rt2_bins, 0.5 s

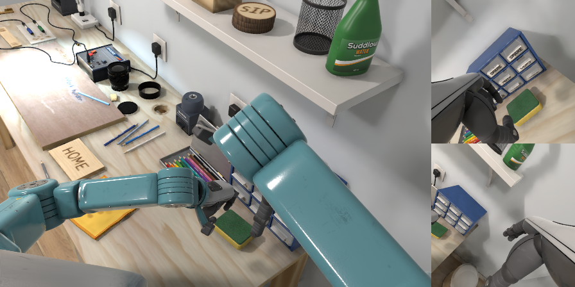R 477 73 422, 0 0 -100, 100 0 0, 96, tips 15 -12 123, 21 106 124, 4 106 125. L 552 296 119, 10 2 -99, -98 -17 -11, 17, tips 17 -25 107, 17 -70 108, 6 -44 74. Camera 152 -136 863, 49 57 -66, 79 -60 6

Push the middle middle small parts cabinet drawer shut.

1 128 128 128 128 128 128 0 128 128 128 128 128 128 128 128 128 128 128 128 128 128 128 210 128 128 128 128 128 128 128 128 128
